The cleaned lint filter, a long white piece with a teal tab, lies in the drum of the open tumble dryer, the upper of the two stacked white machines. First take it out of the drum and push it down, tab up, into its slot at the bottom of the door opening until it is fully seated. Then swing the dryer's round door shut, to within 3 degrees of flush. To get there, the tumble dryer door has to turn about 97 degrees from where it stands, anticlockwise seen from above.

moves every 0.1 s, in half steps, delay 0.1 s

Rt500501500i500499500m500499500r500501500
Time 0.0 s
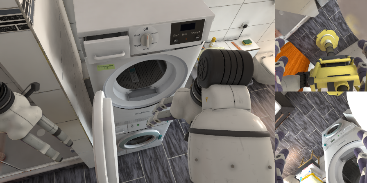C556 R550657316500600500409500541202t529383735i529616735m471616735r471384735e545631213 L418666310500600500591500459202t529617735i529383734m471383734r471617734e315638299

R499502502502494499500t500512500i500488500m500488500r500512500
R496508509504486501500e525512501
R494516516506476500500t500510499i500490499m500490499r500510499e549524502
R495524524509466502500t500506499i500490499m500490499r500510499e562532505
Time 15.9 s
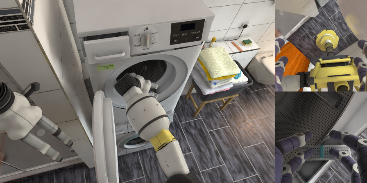C556 R523734423531575558588500452045t529464734i529535734m471536734r471465734e550678269 L418666310500600500591500459202t529617735i529383734m471383734r471617734e315639299

Rt500504500i500496500m500496500r500505500
Rt500504500i500496500m500496500r500505500
Rt500504500i500496500m500496500r500505500
Rt500504500i500496500m500496500r500505500
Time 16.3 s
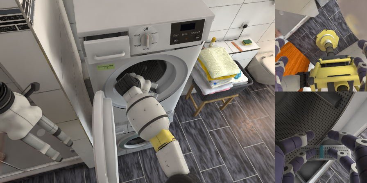C556 R523734423531575558588500452034t529470734i529530734m471531734r471472734e550678269 L418666310500600500591500459202t529617735i529383734m471383734r471617734e315639299

Rt500504500i500496500m500496500r500505500
Rt500504500i500496500m500496500r500505500
Rt500504500i500496500m500496500r500505500
Rt500504500i500496500m500496500r500505500
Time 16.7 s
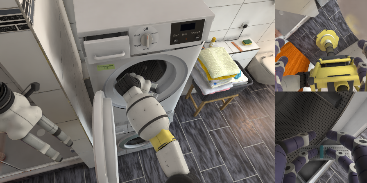C556 R523734423531575558588500452024t529475734i529525734m471526734r471478734e550678269 L418666310500600500591500459202t529617735i529383734m471383734r471617734e315639299

Rt500504500i500496500m500496500r500505500
Rt500504500i500496500m500496500r500505500
Rt500504500i500496500m500496500r500505500
Rt500504500i500496500m500496500r500505500
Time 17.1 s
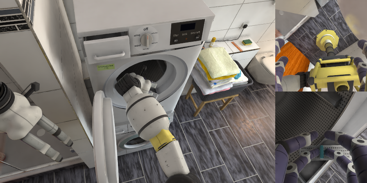C556 R523734423531575558588500452014t529481734i529520734m471521734r471484735e550678269 L418666310500600500591500459202t529617735i529383734m471383734r471617734e315639299

Rt500504500i500496500m500496500r500501500
Rt500504500i500496500m500501500
Rt500504501i500495501
Rt500504500i500495500r500500499
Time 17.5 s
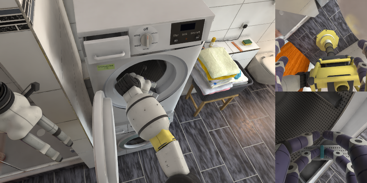C556 R523734423531575558588500452004t529486734i529515734m471521735r471484735e550678269 L418666310500600500591500459202t529617735i529383734m471383734r471617734e315639299

Rt500504500i500495500
Rt500503498i500495497m500494498r500507497
Rt500508496i500487494m500485495r500516494
Rt500514493i500478489m500477490r500524490
Rt500516492i500476488m500474489r500526488
hold
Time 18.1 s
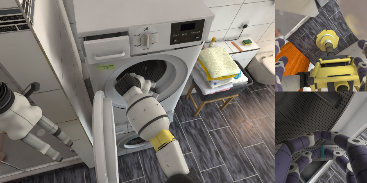C556 R523734423531575558588500452000t529490733i529510733m471519734r471488733e550678269 L418666310500600500591500459202t529617735i529383734m471383734r471617734e315639299

R500494500500498500500m500474489
R500484500500494500500
R497480497500484500500
R493486496500470500500
R490496495500460500500
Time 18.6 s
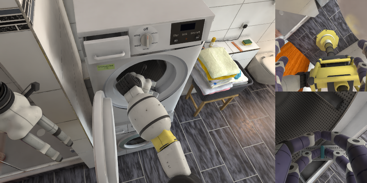C556 R523731423528575560590500457000t529490733i529510733m471519734r471488733e552677268 L418666310500600500591500459202t529617735i529383734m471383734r471617734e315639299

R491502496501454502500
R489500497501452502500
R491498496499452502500
R488500495499454502500
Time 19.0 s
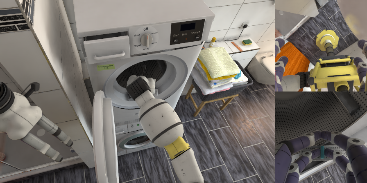C556 R519731422509575566599498489000t529490733i529510733m471519734r471488733e565682263 L418666310500600500591500459202t529617735i529383734m471383734r471617734e315639299

R489502497501454504500
R491506498501460504500
R498512499501474502500
R496514501501488502500
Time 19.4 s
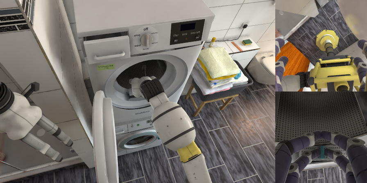C556 R516731421487575564598499521000t529490733i529510733m471519734r471488733e573691261 L418666310500600500591500459202t529617735i529383734m471383734r471617734e315639299

R496510501501496502500
hold
hold
hold
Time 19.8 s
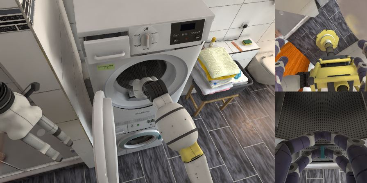C556 R515733422483575564596500527000t529490733i529510733m471519734r471488733e575694262 L418666310500600500591500459202t529617735i529383734m471383734r471617734e315639299

hold
R500502500
R500504500
R500508500
R500510500
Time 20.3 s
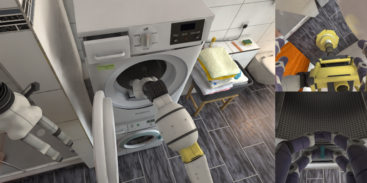C556 R515733421483575564596500527000t529490733i529510733m471519734r471488733e575694261 L418666310500600500591500459202t529617735i529383734m471383734r471617734e315639299

R500510500
R501510498e501496498
R501510498
R500508500
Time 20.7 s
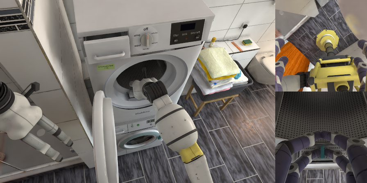C556 R515736421483575564596500526000t529490733i529510733m471519734r471488733e576694261 L418666310500600500591500459202t529617735i529383734m471383734r471617734e315639299

R498508501
R498508501
R500508500
R500510500
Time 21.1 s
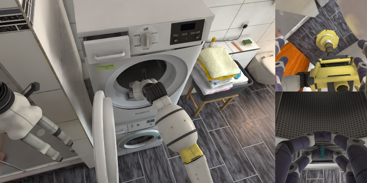C556 R515738421483575564596500526000t529490733i529510733m471519734r471488733e576695261 L418666310500600500591500459202t529617735i529383734m471383734r471617734e315639299

R500512500
R500500500
hold
hold
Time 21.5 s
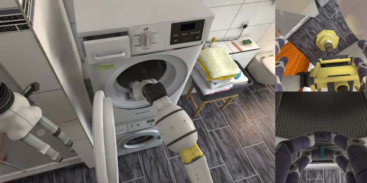C556 R515738421483575564596500527000t529490733i529510733m471519734r471488733e576695261 L418666310500600500591500459202t529617735i529383734m471383734r471617734e315639299

hold
hold
hold
Rm500475489 L502500499502502499500t500495500i500505500m500505500r500495500
Rt500507495i500486492m500483492r500515492 L504502501501504498500t500488500i500512500m500512500r500488500
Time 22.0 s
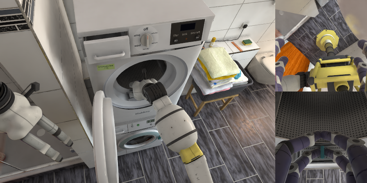C556 R515738421483575564596500527000t529490733i529510733m471519734r471488733e576695261 L418666310500600500591500459202t529617735i529383735m471383735r471617735e315639299

Rt500489500i500507498m500500498r500495498 L505504503503504497500t500489500i500512500m500512500r500488500
Rt500478501i500523501m500514500r500480501 L506504505503506497500t500491500i500511500m500511500r500489500
Ri500525503m500517502r500478502 L509504502505508496500t500494500i500511500m500511500r500489500
R501496498t500486502m500515502r500482502 L513504500507510494500t500495500i500511500m500511500r500489500
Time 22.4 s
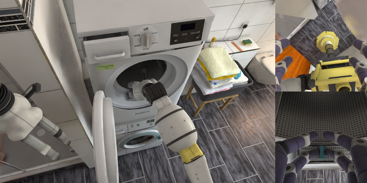C556 R515738421483575564596500527024t529474734i529524733m471526733r471475733e576695261 L419667311502600503589499455177t529602735i529400735m471400735r471600735e314639300

R503484495t500494501m500506501r500493501 L513506502507512494500t500494500i500511500m500511500r500489500
R505466488m500501500r500499500 L512508505508514493500t500493500i500511500m500511500r500489500
R518450468502500501500 L516510506508514491500t500492500i500511500m500511500r500489500
R534444444505498503500 L516508504510516491500t500492500i500511500m500511500r500489500
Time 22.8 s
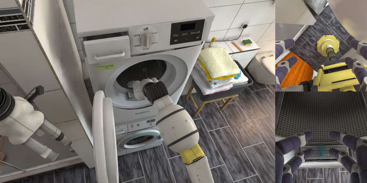C556 R516733419483575564596500527044t529465735i529535735m471536735r471464735e577694260 L422668312507599508584499446153t529593735i529414735m471414735r471586735e313640301

R551442427509498504500 L520508503510518491500t500491500i500511500m500511500r500489500
R562446419511500503500 L520508503510516491500t500491500i500512500m500512500r500488500
R574452426510500505500e573504408 L518510505509516489500t500491500i500512500m500512500r500488500e479508506
R587460441508498506500e564514419 L516510506511518488500t500490500i500512500m500512500r500488500
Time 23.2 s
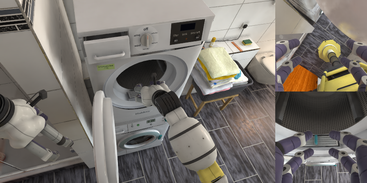C556 R527720404482569570597499526045t529465735i529535735m471536735r471464735e590692244 L427670313515598514577498436127t529581735i529429735m471429735r471571735e310642303

R606476471506498505500e550528442 L516510506512518490500t500490500i500512500m500512500r500488500
R620492498505498503500e537536464 L519510507510518491500t500490500i500512500m500512500r500488500
R626500511505498503500e530538475 L521512508509518489500t500489500i500512500m500512500r500488500
R626498511506500505500e527536478 L521512508509516489500t500489500i500512500m500512500r500488500
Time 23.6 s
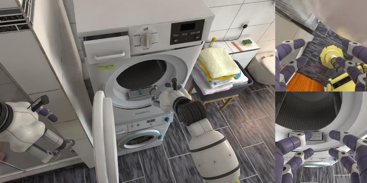C556 R551715399480564574596499527045t529465735i529535735m471535735r471464735e601696230 L431672315524595520567499425099t529568735i529444735m471444735r471556735e306644305

R619494509507500504500e522532483 L524512505508514491500t500488500i500512500m500512500r500488500
R623494508507502502500e518528484 L531510506506514492500t500488500i500512500m500512500r500488500
R624498510506502500500e514526485 L536514508505510494500t500488500i500513500m500513500r500487500
R624498510508504500500e514526490 L536514508t500487500i500513500m500513500r500487500
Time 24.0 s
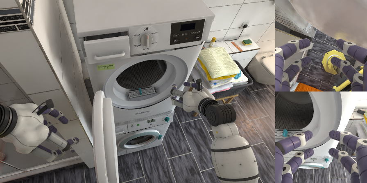C556 R577714401477560576596501528045t529465735i529535735m471535735r471464735e606704226 L438675316531592523558500419068t529552735i529459735m471459735r471541735e305647308

R623496508509504502500e510522493 L535510504t500487500i500513500m500513500r500487500
R619496507509504502500 L528508504t500487500i500506500m500506500r500494500
R607496508506504500500 L520508505t500487500i500506500m500506500r500494500
R590498509506504500500 L518506505t500492500i500501500m500501500r500499500
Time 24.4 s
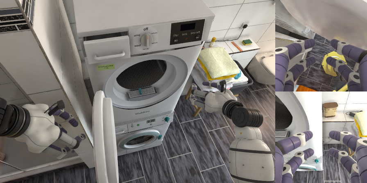C556 R604713402476556580596501528045t529465735i529535735m471535735r471465735e608709226 L445677317532592523557500418037t529535735i529472735m471472735r471528735e310647309

R567498507 L513504502t500495498i500512497m500512497r500488497
R543498504504504499500 L511502501t500495500i500502500m500502500r500498500
R520496503 Lt500494499i500507498m500507498r500493498
L500500500t500498501i500496501m500496501r500504501
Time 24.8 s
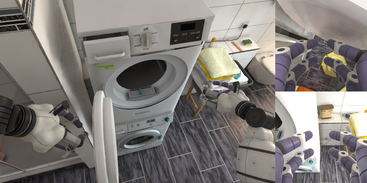C556 R617712403475553581596501528045t529465735i529535735m471535735r471465735e607711230 L448678318532592523558500418022t529526734i529479734m471479734r471521734e313647310

hold
hold
L517500501501500498500
L536502502
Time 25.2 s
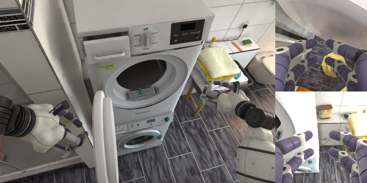C556 R617712403477553582596500527045t529465735i529535735m471535735r471465735e607711230 L448678318533592523557500418023t529525735i529476734m471476734r471524734e313647310

L561504501503494495500
L580504502508490491500e551482483
R500500500 L594504502511488488500e558476477
L606506506514484483500e562478476
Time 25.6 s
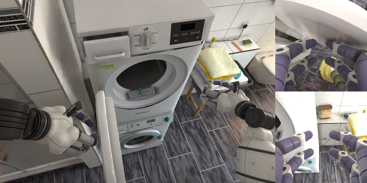C556 R617712404477553582596500527045t529465735i529535735m471535735r471465735e607711229 L462679319535590527561500421022t529524735i529476734m471476734r471524734e321646309

L609508516516482483500e562480476
L605508525517482480500t500502500e562484476
L602506535517484480500t500501500e558488477
L595506545520484482500
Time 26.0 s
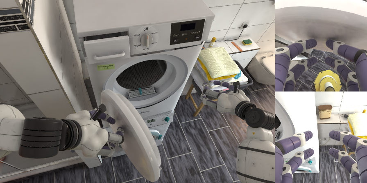C556 R617712403477553582596500527045t529465735i529535735m471535735r471465735e607711229 L486680323539583541572500430024t529525735i529476734m471476734r471524734e337641303

L589506555522482481500
L587508562522482481500
L579508569522482481500
L573508577523482481500
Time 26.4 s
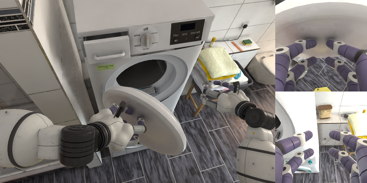C556 R617712403477553582596500527045t529465735i529535735m471535735r471465735e607711229 L505681337540572556581501442024t529525735i529476734m471476734r471524734e354640298

L563508581524482483500
L556508584525484484500e555506482
L544506579521486487500e545506485
L532504574520486490500
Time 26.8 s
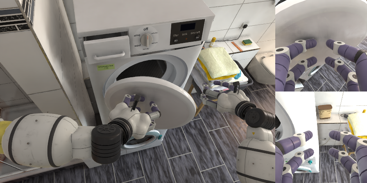C556 R617712404477553582596500527045t529465735i529535735m471535735r471465735e607711229 L519682355537559572589500454024t529525735i529476734m471476734r471525734e368642294

L521502563518488491500
L516504554516490491500
L509502545515494494500
L507502538511494495500
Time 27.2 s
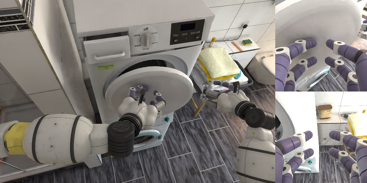C556 R617712404477553582596500527045t529465735i529535735m471535735r471465735e607711229 L524683368533550580592500462024t529525735i529475734m471476734r471525734e378646292

L503502532509494495500
L503502526508496498500
L500500523508496498500
L501500518
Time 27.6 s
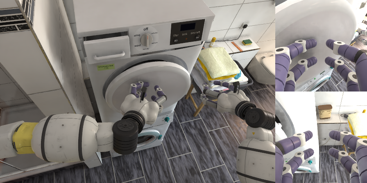C556 R617712403477553582596500527045t529465735i529535735m471535735r471465735e607711229 L525683375531544584594500466024t529525735i529476734m471476734r471525734e381647292

L501500510504498499500
hold
R500500500
hold
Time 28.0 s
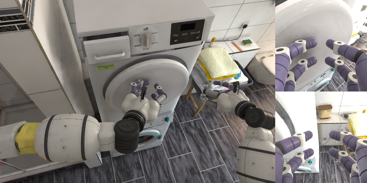C556 R617712404477553582596500527045t529465735i529535735m471535735r471465735e607711229 L525683377530542586594500467024t529525735i529476734m471476734r471525734e382648292

L499500498
L498500486496504501500
L493498469492508502500
L486494446489510505500
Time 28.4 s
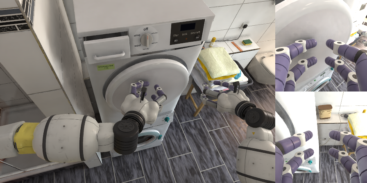C556 R618712404477553582596500527045t529465735i529535735m471535735r471465735e607711229 L525683375531544584594500465024t529525735i529476734m471476734r471525734e381647292

L481492427485514506500
L477492421481516508500e452478501
L470492427481514508500
L477496444483510507500
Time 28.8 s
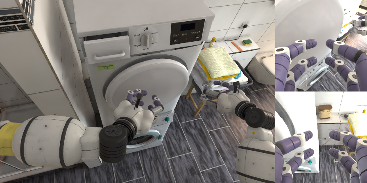C556 R617712404477553582596500527045t529465735i529535735m471535735r471465735e607711229 L520682359538553576589500455024t529525735i529476734m471476734r471525734e372643293

L485498463489508505500
L494500485493504504500
hold
hold
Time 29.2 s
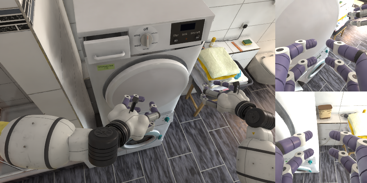C556 R617712404477553582596500527045t529465735i529535735m471535735r471465735e607711229 L517682352540558571587500451024t529525735i529476734m471476734r471525734e366641294

hold
hold
L500500500
hold
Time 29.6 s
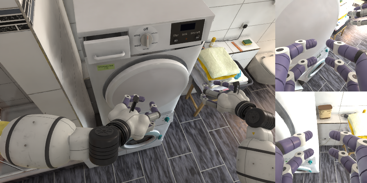C556 R617712404477553582596500527045t529465735i529535735m471535735r471465735e607711229 L518682352539559570587500451024t529525735i529476734m471476734r471525734e367642294

hold
hold
hold
hold
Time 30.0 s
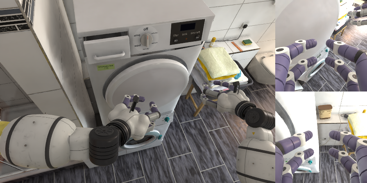C556 R617712404477553582596500527045t529465735i529535735m471535735r471465735e607711229 L518682352539559570587500451024t529525735i529476734m471476734r471525734e367642294

hold
hold
hold
hold
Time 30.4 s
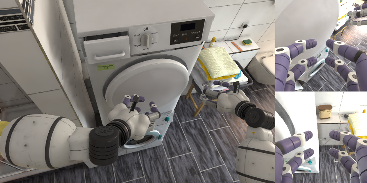C556 R617712404477553582596500527045t529465735i529535735m471535735r471465735e607711229 L518682352539559570587500451024t529525735i529476734m471476734r471525734e367642294

done
